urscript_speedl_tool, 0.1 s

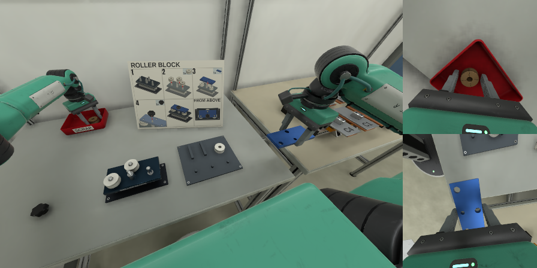R 293 317 303, 0 100 0, -31 0 95, 59. L -552 442 531, 0 100 0, -53 0 -85, 54. Base. Camera 463, 0 72 69, 100 0 0

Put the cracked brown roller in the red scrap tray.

speedl(in_tool([0.000, 0.000, 0.000, 0.00, 0.00, 0.00]), a=5) # right
rq_move(142) # right
speedl(in_tool([0.000, 0.000, -0.060, 0.00, 0.00, 0.00]), a=5) # left
rq_move(130) # left
set_base([0.000, 0.000, 0.00])
